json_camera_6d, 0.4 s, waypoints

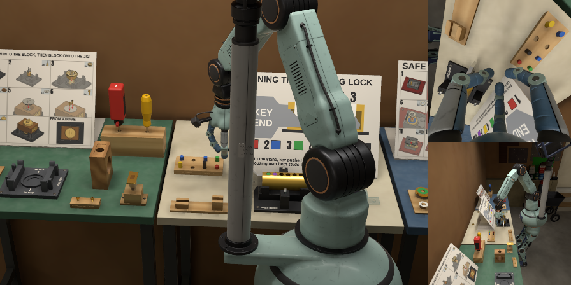R 30 21 1957, 0 85 53, 5 -53 85, 23, tips 0 -20 147, 17 10 146, -17 10 146. Base. Camera 1163, 1 -85 -53
{"arm": {"position": [0.030, 0.021, 1.957], "rotation": [-0.999, -0.030, 0.043, 0.052, -0.527, 0.848], "gripper": 0.023, "thumb": [0.000, -0.020, 0.147], "index": [0.017, 0.010, 0.146], "middle": [-0.017, 0.010, 0.146]}, "base": [0.000, 0.000, 0.000]}

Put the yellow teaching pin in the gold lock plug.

{"arm": {"position": [-0.090, 0.026, 2.024], "rotation": [-0.999, -0.035, 0.039, 0.052, -0.530, 0.847], "gripper": 0.024, "thumb": [0.000, -0.020, 0.147], "index": [0.017, 0.010, 0.146], "middle": [-0.017, 0.010, 0.146]}, "base": [0.000, 0.000, 0.000]}
